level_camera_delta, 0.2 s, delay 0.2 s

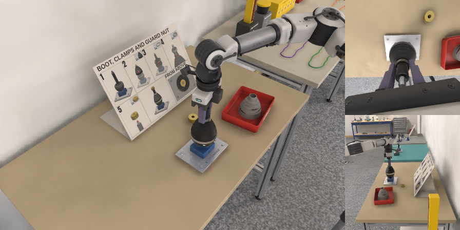R 93 653 674, 0 100 0, 49 0 87, 33. Base. Camera 1674, -1 69 72, 100 2 0

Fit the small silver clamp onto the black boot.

R500510500500500500490 B500500500
